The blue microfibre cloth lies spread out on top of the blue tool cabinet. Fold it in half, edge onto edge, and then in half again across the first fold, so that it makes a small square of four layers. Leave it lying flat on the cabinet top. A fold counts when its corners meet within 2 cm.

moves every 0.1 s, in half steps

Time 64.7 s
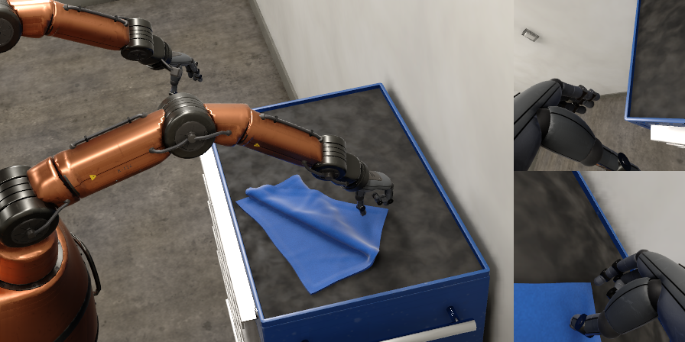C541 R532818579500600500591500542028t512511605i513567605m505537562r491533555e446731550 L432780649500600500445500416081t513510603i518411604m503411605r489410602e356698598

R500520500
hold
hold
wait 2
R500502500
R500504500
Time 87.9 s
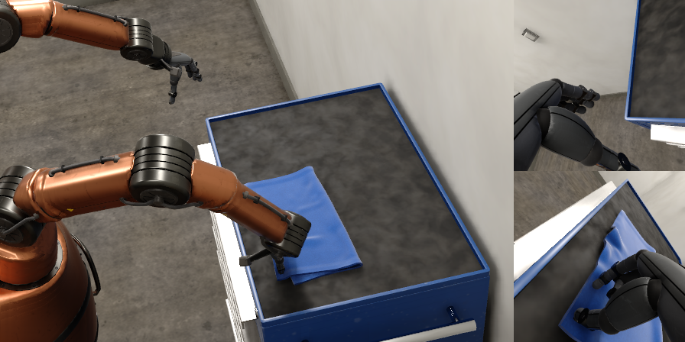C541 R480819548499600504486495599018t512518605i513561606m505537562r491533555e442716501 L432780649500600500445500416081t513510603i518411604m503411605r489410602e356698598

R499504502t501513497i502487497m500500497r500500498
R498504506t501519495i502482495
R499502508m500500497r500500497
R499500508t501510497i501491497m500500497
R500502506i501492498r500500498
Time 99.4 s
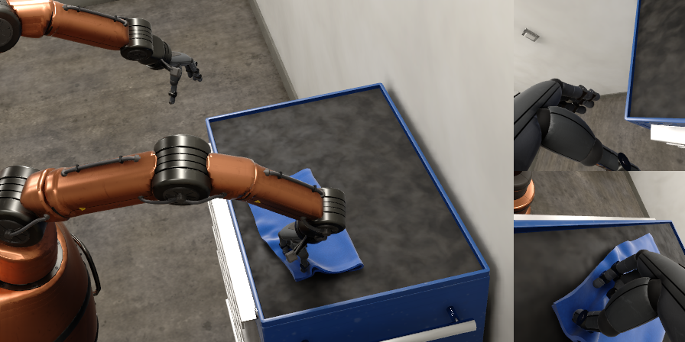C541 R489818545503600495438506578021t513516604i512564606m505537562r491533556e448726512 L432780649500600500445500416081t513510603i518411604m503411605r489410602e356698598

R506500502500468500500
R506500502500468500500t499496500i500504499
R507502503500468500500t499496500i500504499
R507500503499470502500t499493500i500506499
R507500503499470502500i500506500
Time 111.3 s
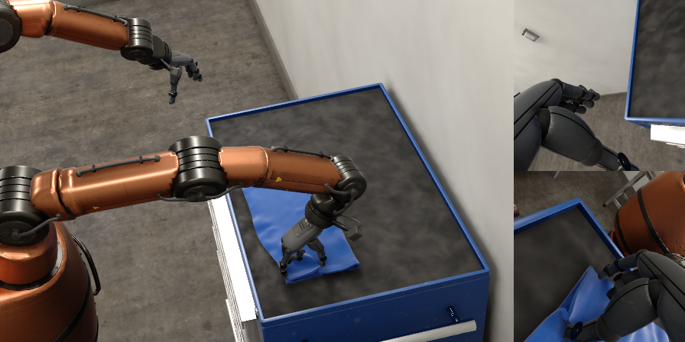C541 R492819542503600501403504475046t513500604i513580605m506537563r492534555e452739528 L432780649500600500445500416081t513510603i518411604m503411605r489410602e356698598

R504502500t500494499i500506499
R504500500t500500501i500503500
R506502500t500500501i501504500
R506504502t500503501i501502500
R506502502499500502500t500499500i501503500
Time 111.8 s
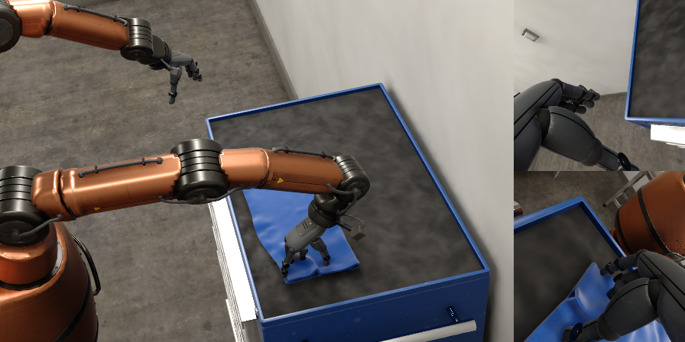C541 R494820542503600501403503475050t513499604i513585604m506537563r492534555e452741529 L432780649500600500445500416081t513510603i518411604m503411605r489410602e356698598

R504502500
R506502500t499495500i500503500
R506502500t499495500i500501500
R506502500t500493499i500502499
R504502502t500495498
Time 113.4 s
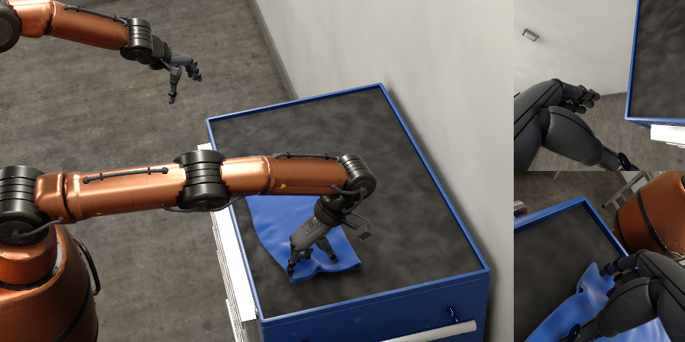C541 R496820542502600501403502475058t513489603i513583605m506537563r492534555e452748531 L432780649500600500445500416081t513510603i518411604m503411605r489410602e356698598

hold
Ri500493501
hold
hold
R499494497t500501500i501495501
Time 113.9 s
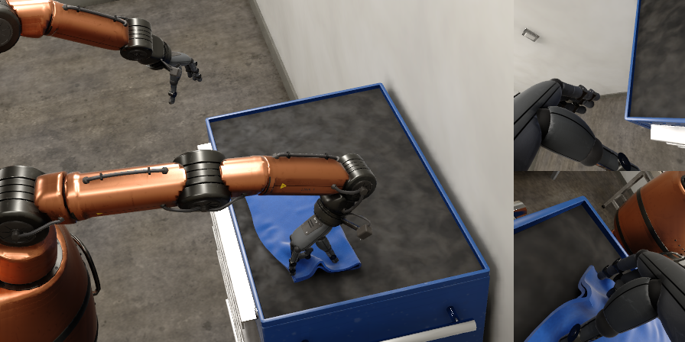C541 R496819542502600501403502475055t513490603i513578606m506537563r492534555e452748531 L432780649500600500445500416081t513510603i518411604m503411605r489410602e356698598

R497486497500502496500t500504501i501493501
R495484496i501494501
R494484498t500505501i500500501
R497488503i499508499
R500492504t500506500i499506498
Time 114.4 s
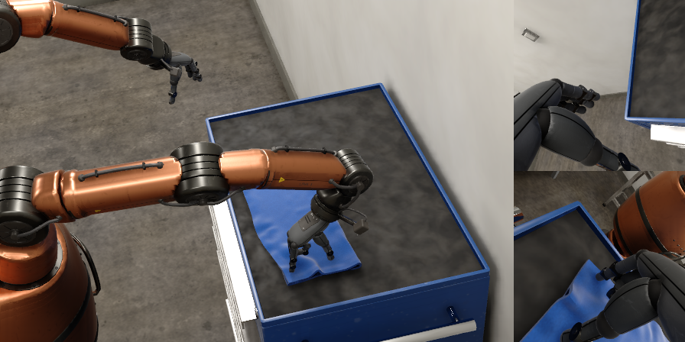C541 R495816542504600500403504476049t513496605i513577607m506537563r492534555e452742528 L432780649500600500445500416081t513510603i518411604m503411605r489410602e356698598

R498496504t500504501m500500499
R496498500t500504500i500504498m499500500
R494500498499500502500t500504500i500505498
R494504498500500504500t500502499i500499498
R492506499500500504500t500503499i500497498
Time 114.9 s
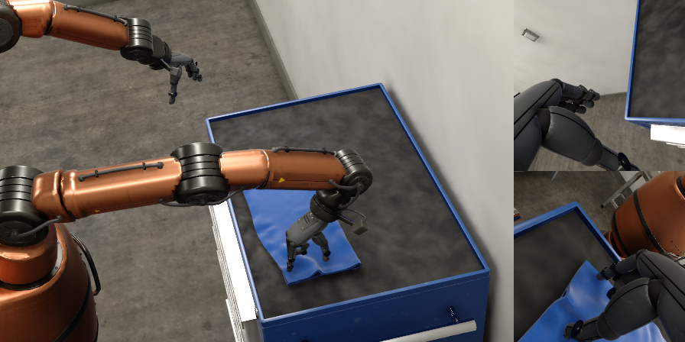C541 R494816542502600501403502475042t513502605i513575607m505537563r492534555e452742528 L432780649500600500445500416081t513510603i518411604m503411605r489410602e356698598

R494508500498500504500t500504500m501500500
R496508498t500505500i500500499
R496510498i500499500
R498510499t500509500i500492500m500500498r500500499
R498508499t500503500i500496500m500500499r500500499
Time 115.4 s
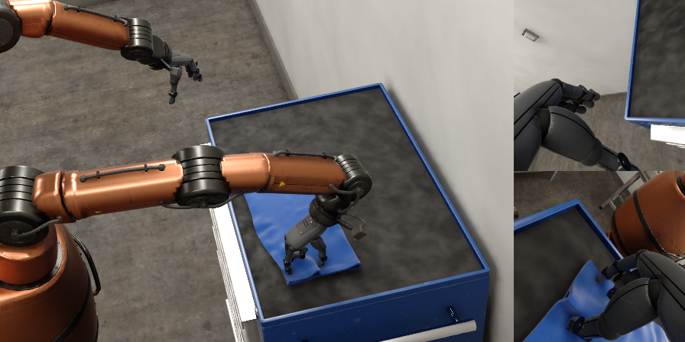C541 R493819542500600500403500476034t513508604i513572605m506537562r492534555e452744529 L432780649500600500445500416081t513510603i518411604m503411605r489410602e356698598

R500504500t500509500i501490500m500500498r500500498
Rt500512499i501487499m500500497r500500497
Rt500509499i500491499
Rt500506499i500494499m500500497r500500498
Rt500503500m500500497r500500498
Rt500501500i500499500r500501498
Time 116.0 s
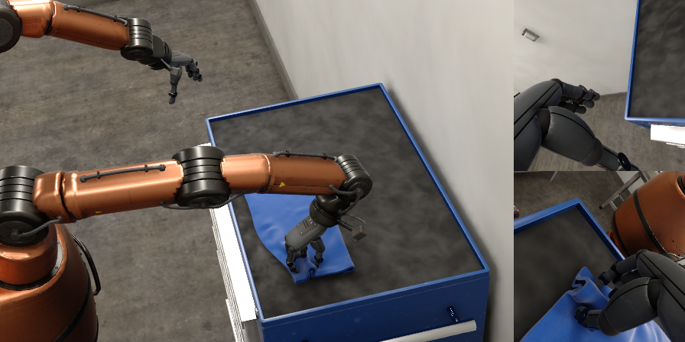C541 R493819542501600500403500475015t513520604i513558604m506537557r492534551e452744529 L432780649500600500445500416081t513510603i518411604m503411605r489410602e356698598

Rm500500499r500501499
R498502499m500500501r500500501
Rm500500502r500500502
Rt500499501i500501501m500500503
R500502500r500500502
Rt500498501i500503501m500500502
R502500501i500504500m500500502r500499502
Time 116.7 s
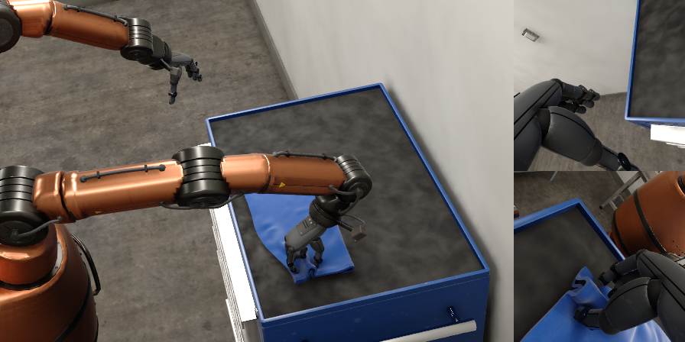C541 R493819542501600500403501476016t513519605i513558605m506537559r492534553e452744529 L432780649500600500445500416081t513510603i518411604m503411605r489410602e356698598

R504500500t499488500i499513500r500500502
R506502500i499513500m500500502r500500502
R506500502t500488499i500511500m500500502
R504500502t500488499i500509500
R504502502t500486499i500513499
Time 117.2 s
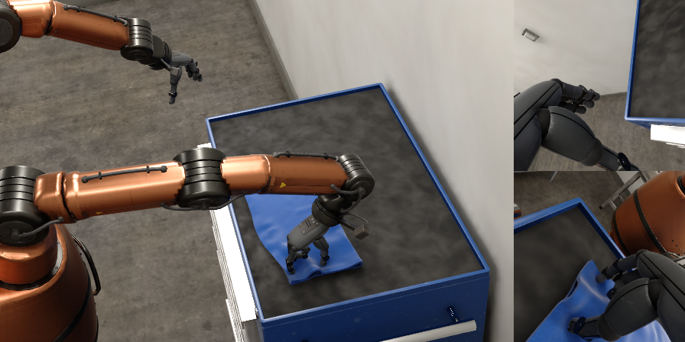C541 R494819542500600500403500476034t512508604i513572605m505537562r492534555e452747530 L432780649500600500445500416081t513510603i518411604m503411605r489410602e356698598

R504502502t500489499
R504500502t501487498i500513498
R504500500t501492499i500508499
R504500500t501491499i501509498
R504500502t500499501
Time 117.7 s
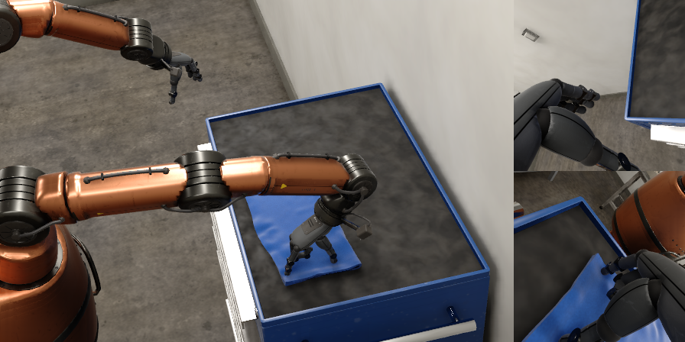C541 R496819543500600500403500475060t513490603i512588604m505537562r492534555e452750532 L432780649500600500445500416081t513510603i518411604m503411605r489410602e356698598

R502500501t500502501i501503499
R502500501t499505502i500501500
R500500500t500503501i500493503
Rt500509502i500483504m500500498r500500499
Rt500515503i500476504m500500497r500500497e501508492
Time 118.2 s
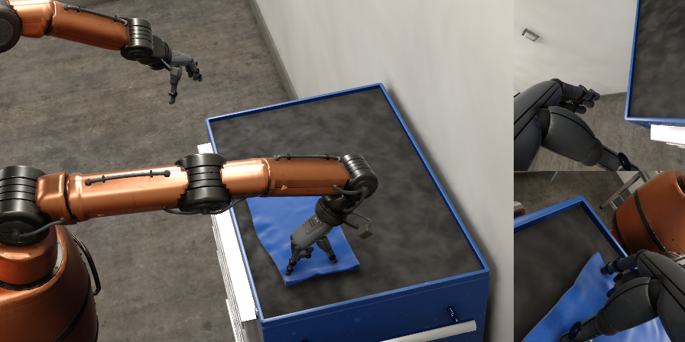C541 R496819543500600500403500475055t513493604i513585605m505537562r492534555e452751532 L432780649500600500445500416081t513510603i518411604m503411605r489410602e356698598

Rt500517503i500478502
Rt500509502i500488500m500500497
Rt500501500i500499499m500500497r500500498
Rt500496499i500504499r500500498
Rt500506497i500495498m500500497r500500498
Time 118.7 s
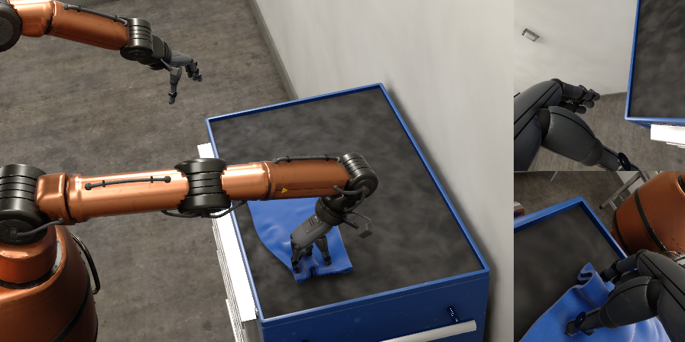C541 R496819543500600500403500475035t513505607i513568606m506537557r492534551e452752531 L432780650500600500445500416081t513510603i518411604m503411605r489410602e356697598

R500498500t500505498i500495499r500500498
R500482500t500502499i500499500m500500499r500500499
R501464498t500497499i500507500m500500504r500500503
R498452499500504500500t500488500i500517500m500499506r500499505
R497448501500508500500t500497500i500507500m500500505r500500505
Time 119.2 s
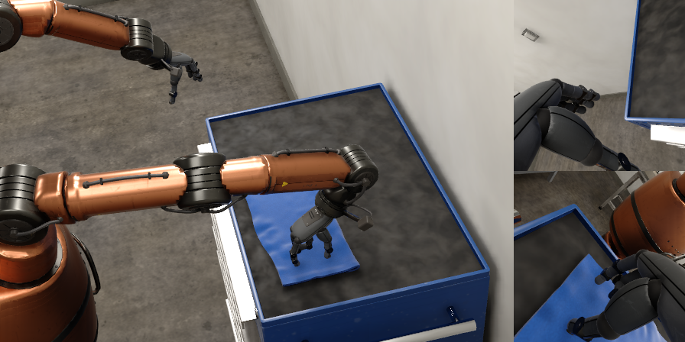C541 R496813543501600500403501476037t513504605i513572606m506536559r492534553e452746529 L432780649500600500445500416081t513510603i518411604m503411605r489410602e356697598

R496464500500520500500t500493499i500509499m500500503
R496484500502532501500t500498500i500502500
R496494500502538501500t500497500i500503500
R496496500500538500500t500501500i500499500
R495496502500538500500t500506500i500494500
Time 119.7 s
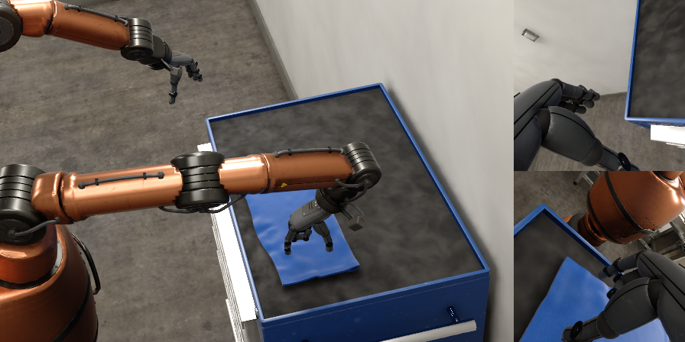C541 R495808543500600500400500501047t513499605i513580606m506536562r492534555e452742524 L432780649500600500445500416081t513510603i518411604m503411605r489410602e356697598

R493496501500538500500t500501500i500498500
R493496501500538500500t500503500i500497500
R493496501501538498500t500501500i500500499
R495496502503538499500t500503500i500496500
R495496502502538501500t500501500i500499500
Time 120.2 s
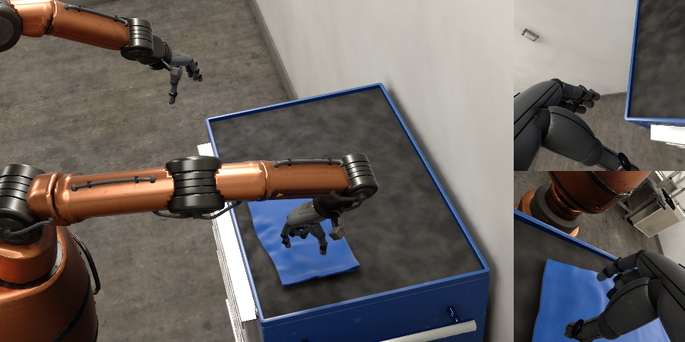C541 R494807544500600499407501536040t513503605i513575605m506536562r492534555e451737515 L432780649500600500445500416081t513510603i518411604m503411605r489410602e356697598

R493496501500538500500t500502500i500495500
R495496502501538498500t500501500i500499500
R496496500503538499500t500502500i500496500
R494496500502538501500t500501500i499500500
R493494501500538500500t500499500i500498500
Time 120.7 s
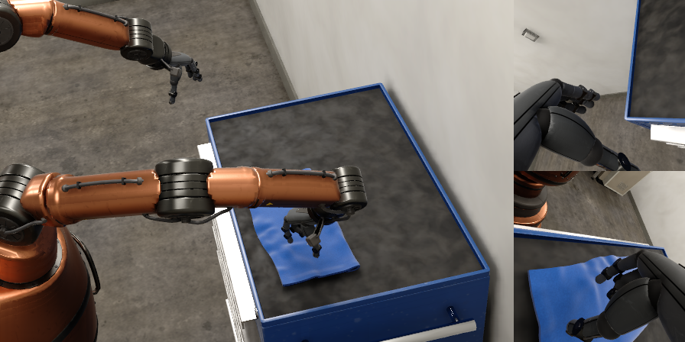C541 R492806544500600500428500570035t513506605i513571605m506536562r492534555e448730506 L432780649500600500445500416081t513510603i518411604m503411605r489410602e356697598

R495494502501538498500t500505500i500493500m500500499r500500499
R495496502501538498500t500502500i500499500m500500501r500500501
R495496502502538501500t500502500i500499500
R495496502502538501500t500502500i500502500r500500501
R495496502501538498500i501495500m500500499r500500499
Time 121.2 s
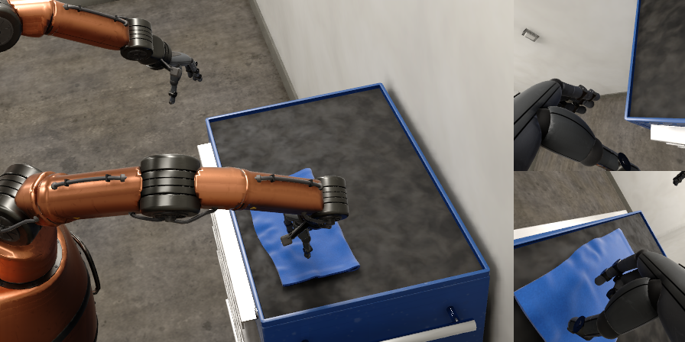C541 R491804545499600500458500591032t513508605i512568605m506536563r492534556e444722499 L432780649500600500445500416081t513510603i518411604m503411605r489410602e356697598

R494496500501534498500i500499500m499500500r500500499e482476475
R496496500500528500500t500503500i500496500
R497496501500518500500t500502500i500502500
hold
hold
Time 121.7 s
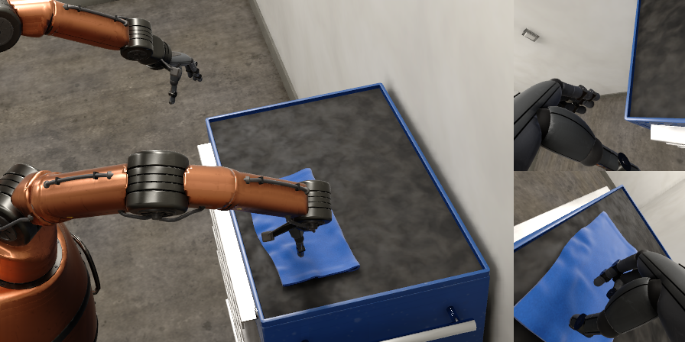C541 R490804545500600500478500598027t513511605i513566605m505536562r492534555e441717495 L432780649500600500445500416081t513510603i518411604m503411605r489410602e356697598

Rm501500500
R502502501
R511516509500496500500
R524532521500494500500
R531546526500492500500
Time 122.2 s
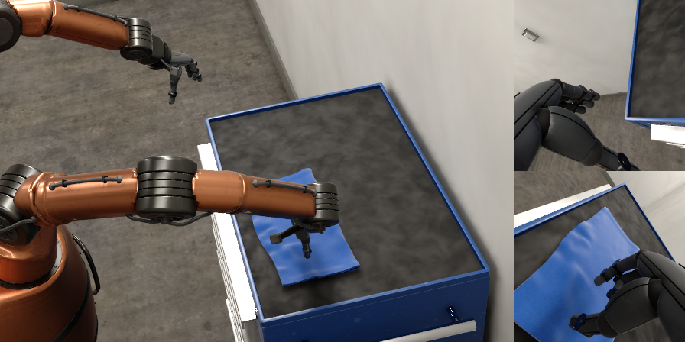C541 R493807547500600500476500597028t513511605i513567605m506536562r492534555e444722497 L432780649500600500445500416081t513510603i518411604m503411605r489410602e356697598

R527550524500492500500
R518546514
R507536505501498498500
R500520500
hold
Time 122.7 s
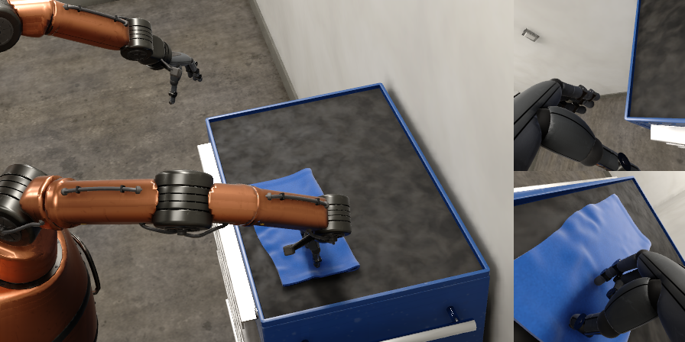C541 R497818551500600500472500596028t513511605i513567605m506536563r492534555e448733502 L432780649500600500445500416081t513510603i518411604m503411605r489410602e356697598

hold
hold
R500502500
R500504500
R500506500
R500506500
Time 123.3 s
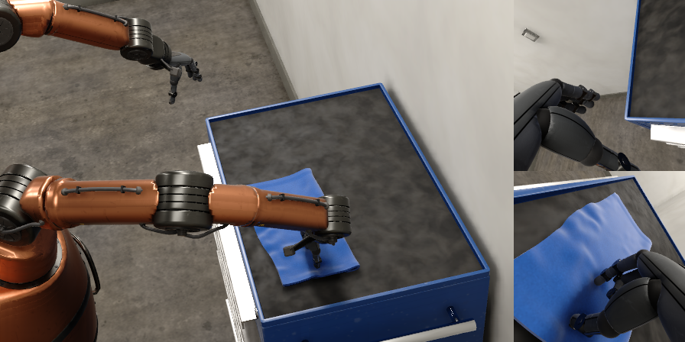C541 R497819551500600500472500596028t513511605i513567605m506536563r492534555e448733502 L432780649500600500445500416081t513510603i518411604m503411605r489410602e356697598

R499504502t500507499i500493499m500500499
R498504504t501514498i501487498m500500497r500500498
R498506506t501519496i502482497
R498504506t501517496i502484497m500500497r500500498
R496504505t500513497i501488497m500500497r500500498
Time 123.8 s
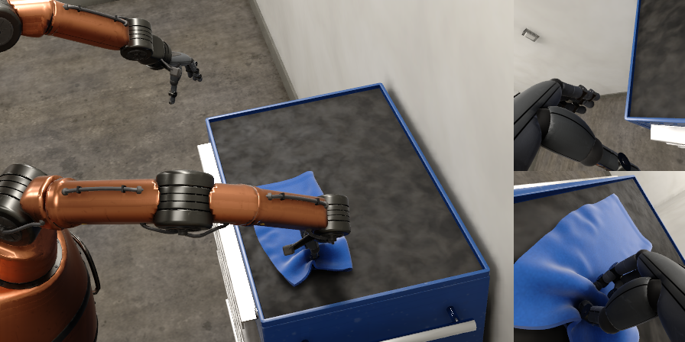C541 R497819552500600500472500596004t514527602i514551603m506536559r492534553e448733502 L432780649500600500445500416081t513510603i518411604m503411605r489410602e356697598

R498504506t500509498i500491498r500500498
R498504506t501509498m500500497r500500498
R497504507t501511497i501491497r500500498
R497504507t501512497i502490497m500500497r500500498
R497506507t501513496r500500498
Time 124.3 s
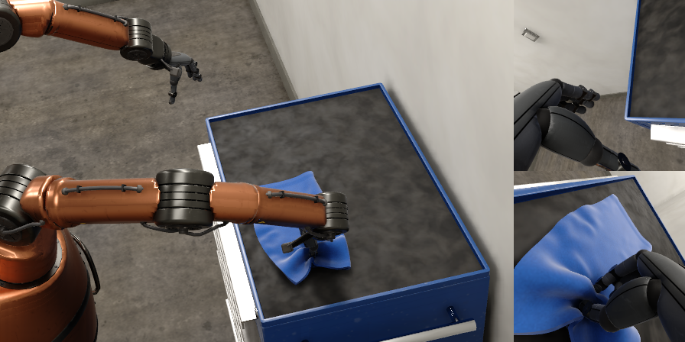C541 R496819554500600500472500596001t513528603i514547603m506536555r492534550e448733503 L432780649500600500445500416081t513510603i518411604m503411605r489410602e356697598

R498506506r500501498
R498506506t501513496i501491497m500501499r500501498
R497506507m500501499
R495506507t501514496r500501499
R495506507m500501499
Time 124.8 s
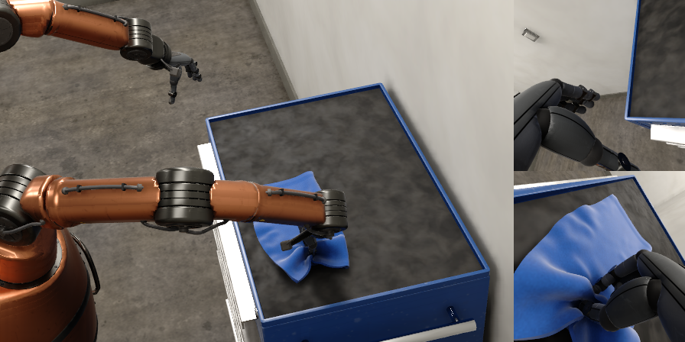C541 R496819555501600500472500596002t513528603i514546603m506537553r492535548e449733504 L432780649500600500445500416081t513510603i518411604m503411605r489410602e356697598

R497506507t501515495r500501499
R498506506i502490497
hold
hold
Rt501516495i501490496
R500498500
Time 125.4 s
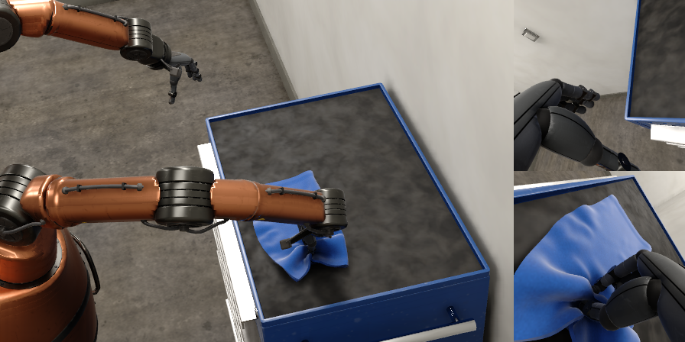C541 R496819556500600500472500596002t513528604i514546603m506538552r492536547e449733504 L432780649500600500445500416081t513510603i518411604m503411605r489410602e356697598

R499488502i501490496
R498476506i502489496
R495458513
R494444521500502500500t502516494
R491438533i502488495
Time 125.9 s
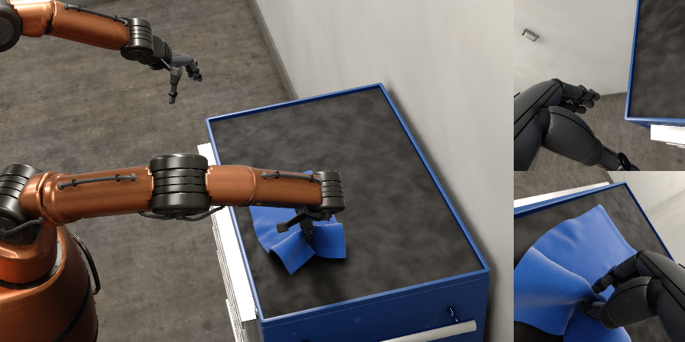C541 R495809559500600500473500596001t513529604i514547604m506538552r492536547e447727504 L432780649500600500445500416081t513510603i518411604m503411605r489410602e356697598

R489440543
R488448549
R486458555
R487470553
R489482543
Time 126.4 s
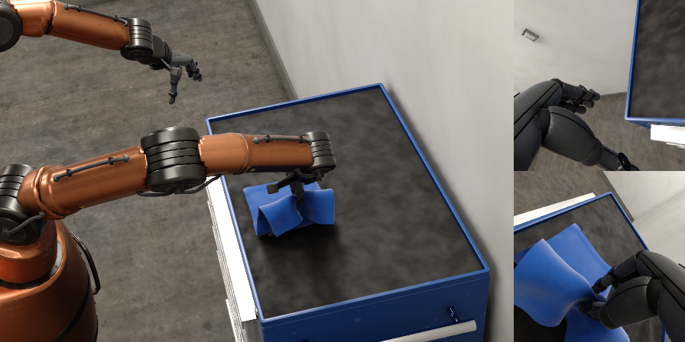C541 R491798573500600500473500596001t513529604i514546604m506538552r492536547e446718510 L432780649500600500445500416081t513510603i518411604m503411605r489410602e356697598

R492490525
R497496507
hold
hold
hold
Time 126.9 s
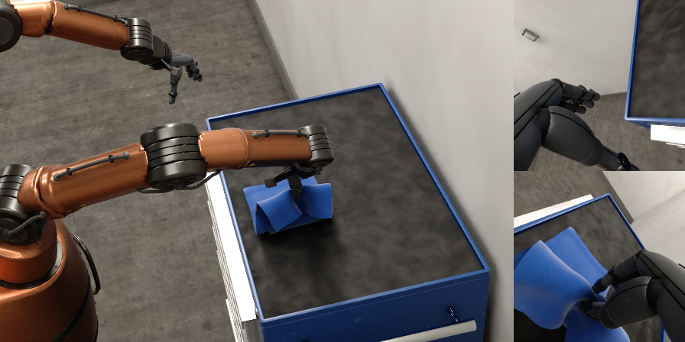C541 R491797575500600500473500596001t513529604i514546604m506538552r492536547e446717512 L432780649500600500445500416081t513510603i518411604m503411605r489410602e356697598

hold
hold
hold
hold
hold
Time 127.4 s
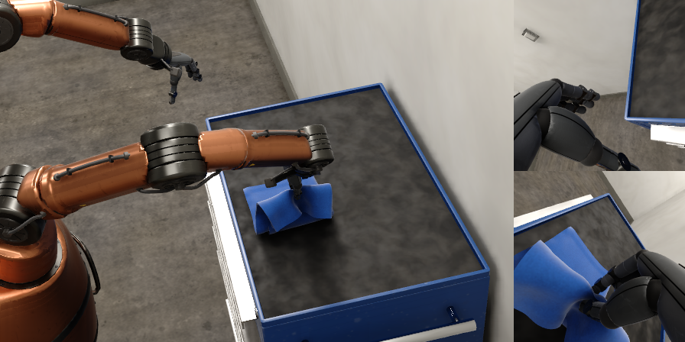C541 R491797575500600500473500596001t513529604i514546604m506538552r492536547e446718512 L432780649500600500445500416081t513510603i518411604m503411605r489410602e356697598

R492502525
R485508548
R482520560
R481532562
R484544554
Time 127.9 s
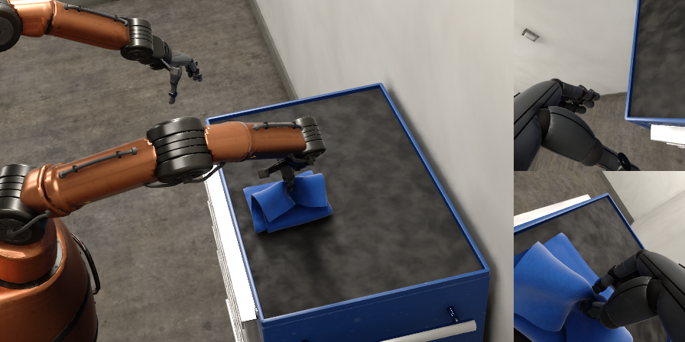C541 R487803588500600500473500596001t513529604i514546604m506538552r492536547e447720519 L432780650500600500445500416081t513510603i518411604m503411605r489410602e356697598

R487552542
R491550527
R495540513
R498522506
hold
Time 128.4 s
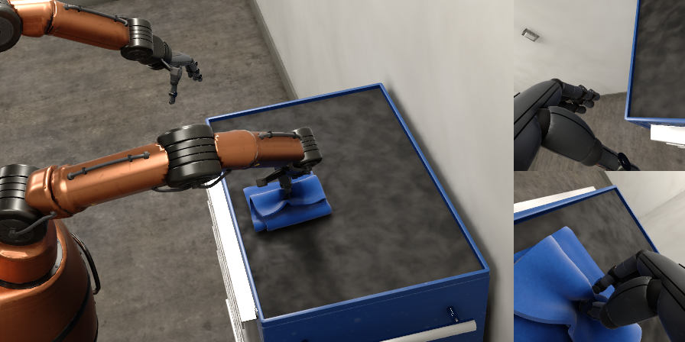C541 R485813593500600500473500596001t513529604i514546604m506538552r492536547e450728524 L432780649500600500445500416081t513510603i518411604m503411605r489410602e356697598

hold
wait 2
R502482490
R505466478501498498500
R507458468
R509458463
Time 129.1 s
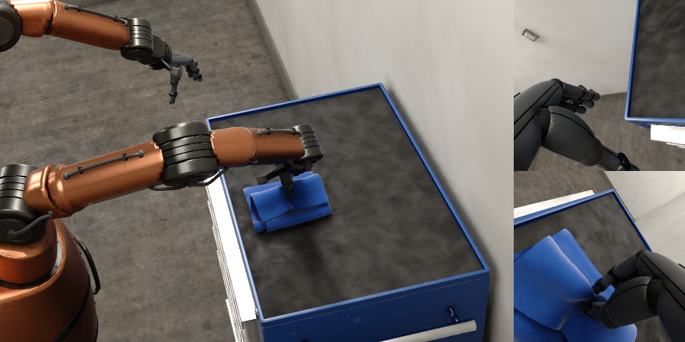C541 R486807589501600500472500596001t513529604i514546604m506538552r492536547e449723520 L432780649500600500445500416081t513510603i518411604m503411605r489410602e356697598

R511462457
R512470455
R511478457
R509488467
R500500494
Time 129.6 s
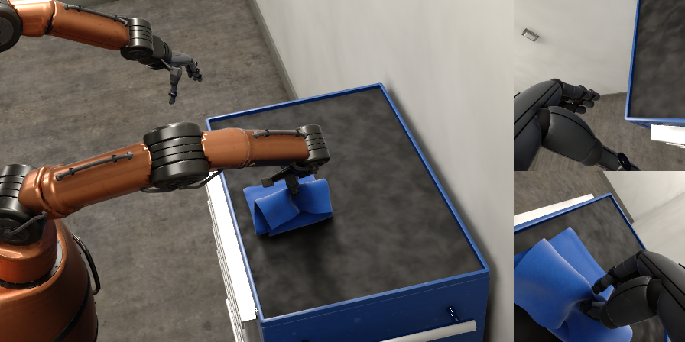C541 R489800578501600500472500596001t513529604i514546604m506538552r492536547e446719514 L432780649500600500445500416081t513510603i518411604m503411605r489410602e356697598

R494512521
R489522537
R488528540
R489534537
R492538531
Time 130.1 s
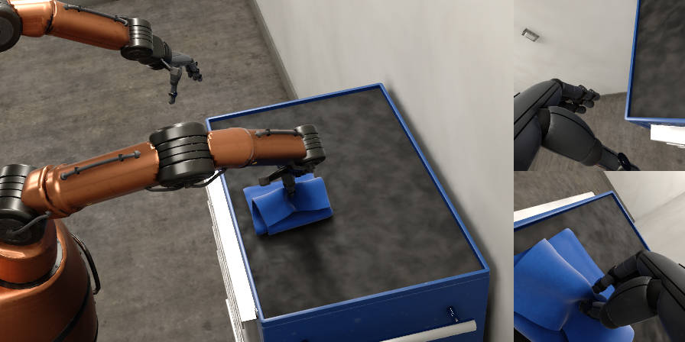C541 R487806587500600500472500596001t513529604i514546604m506538552r492536547e448723519 L432780650500600500445500416081t513510603i518411604m503411605r489410602e356697598

R492536525
R493530517
R497516507
hold
R500500500
hold
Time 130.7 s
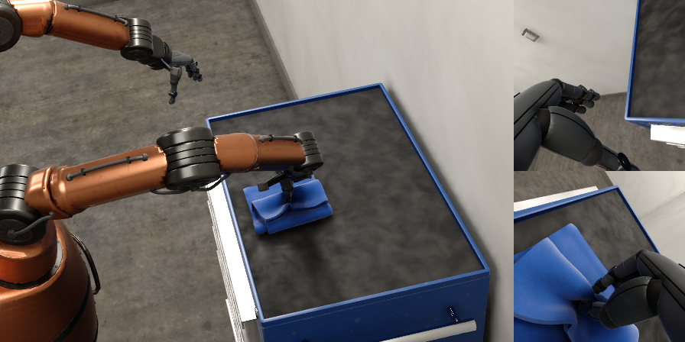C541 R486813590500600500472500596001t513529604i514546604m506538552r492536547e450727522 L432780649500600500445500416081t513510603i518411604m503411605r489410602e356697598

hold
R499498502504500502500
R498498504506500502500
R498500504506500502500t501512496i501492497m500500502r500499502
R498500506506500500500t500503499i500501500m500499505r500499504
